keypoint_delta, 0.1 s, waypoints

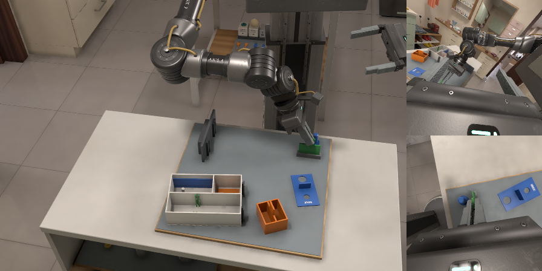R 234 991 998, 45 88 -17, -22 -7 -97, 5. L 363 764 1081, -99 7 -13, -14 -27 95, 110. Camera 1918, -4 69 72, 100 6 0

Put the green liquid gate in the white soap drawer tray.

R501475501498499496501500505 L500500500
